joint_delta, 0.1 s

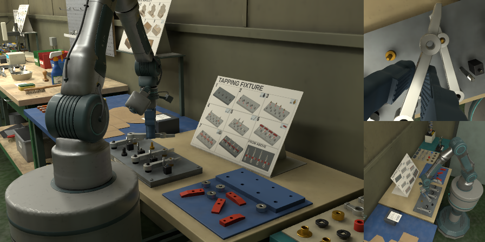R joints -31 25 122 -2 38 -106, 404 220 91, -4 -5 -100, -66 -75 7, 14. Torso joints 225. Base. Camera -405 -975 560, 60 75 -28, 78 -63 -3

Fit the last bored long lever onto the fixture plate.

R496499502498496491486 B500500500
